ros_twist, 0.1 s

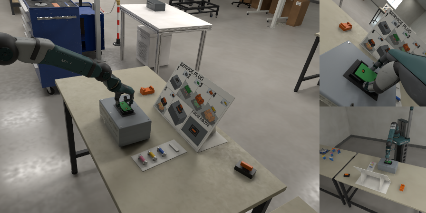R 575 492 135, -3 6 -100, 79 61 1, 22, tips 14 21 124, 15 72 125, 6 44 66. Base. Camera 798 -534 816, -5 84 -54, 99 12 9

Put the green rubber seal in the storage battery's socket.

twist: {linear: {x: -0.014, y: -0.004, z: 0.005}, angular: {x: 0.00, y: 0.00, z: 0.00}}
gripper: {position: 0.007}
thumb: {thumb_x: 0.000, thumb_y: 0.000, thumb_z: 0.000}
index: {index_x: 0.000, index_y: 0.000, index_z: 0.000}
middle: {middle_x: 0.000, middle_y: 0.000, middle_z: 0.000}
cmd_vel: {linear: {x: 0.000, y: 0.000}, angular: {z: 0.00}}
